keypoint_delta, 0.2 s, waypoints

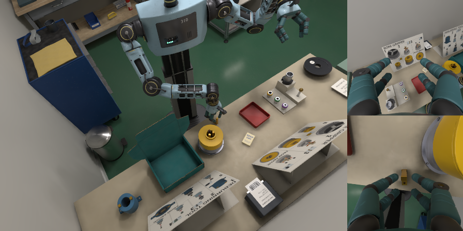R 87 1073 657, 6 99 -8, -76 0 -65, 25, tips 19 -21 131, 19 21 131, -19 21 131, -19 -20 131. L 417 629 755, 17 57 -81, -99 9 -14, 59, tips 19 38 131, 19 -37 132, -19 -37 132, -19 37 132. Base. Camera 1138, -12 84 54, 99 15 0

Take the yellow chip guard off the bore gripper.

R500484501503499503496499497t500500500i500501500m500500500r500500500 L496512492496504502505504503t500500500i500500500m500500500r500500500
